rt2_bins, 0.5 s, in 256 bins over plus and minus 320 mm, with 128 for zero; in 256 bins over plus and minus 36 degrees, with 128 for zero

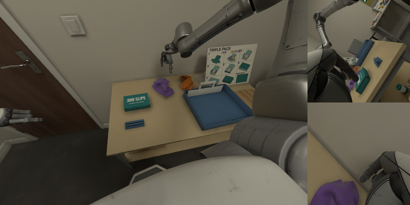R 671 -319 203, -11 2 -99, 99 10 -10, 58, tips 10 1 134, 16 102 135, 7 47 81, -11 43 71. L 553 420 151, 22 -52 -82, 38 82 -42, 50, tips 11 -6 134, 16 -96 135, 7 -47 80, -11 -44 71. Base. Camera 127 -23 589, 59 -23 -78, -36 -93 0

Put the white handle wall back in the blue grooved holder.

0 128 127 127 129 128 128 114 128 128 128 128 128 128 128 128 128 128 128 128 128 127 129 128 128 128 133 128 128 128 128 128 128 128 128 128 128 128 128 120 92 95
